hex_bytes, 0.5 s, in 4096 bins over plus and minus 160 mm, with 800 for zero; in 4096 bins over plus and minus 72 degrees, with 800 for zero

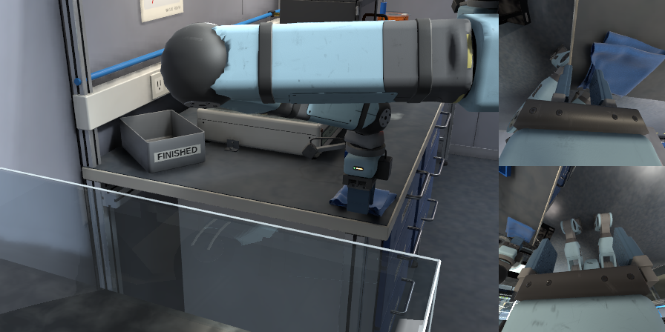R 481 250 1172, 0 100 0, 93 0 36, 94. L 207 471 931, 0 100 0, 40 0 92, 32. Camera 499, 0 39 92, 100 0 0

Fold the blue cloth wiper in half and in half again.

7FE7F98008008008000008658B06207FA800A779E2
